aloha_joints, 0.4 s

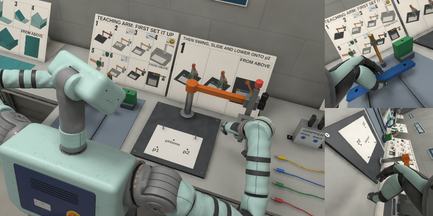R joints 19 58 26 114 116 -105 -23, 478 -398 928, 40 -17 -90, 38 92 0, 43, tips 13 11 104, 17 67 106, 4 67 105. L joints 60 83 -51 129 71 -59 99, 500 196 884, 2 -41 -91, -100 -4 0, 17, tips 12 -24 105, 18 -53 106, 3 -54 105. Torso joints 166. Base. Camera -292 -337 1753, 69 20 -70, 34 -94 6
[1.040, 1.453, -0.888, 2.255, 1.231, -1.034, 1.730, 0.21, 0.012, -0.024, 0.105, 0.018, -0.053, 0.106, 0.003, -0.054, 0.105, 0.332, 1.015, 0.454, 1.991, 2.018, -1.840, -0.398, 0.54, 0.013, 0.011, 0.104, 0.017, 0.067, 0.106, 0.004, 0.067, 0.105, 0.166, 0.000, 0.000, 0.000]

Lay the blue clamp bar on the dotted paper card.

[1.100, 1.325, -0.909, 2.268, 1.204, -1.178, 1.862, 0.03, 0.014, -0.042, 0.100, 0.017, -0.042, 0.102, 0.003, -0.049, 0.103, 0.332, 1.015, 0.453, 1.990, 2.017, -1.840, -0.400, 0.54, 0.013, 0.012, 0.104, 0.017, 0.067, 0.106, 0.004, 0.067, 0.105, 0.166, 0.000, 0.000, 0.000]
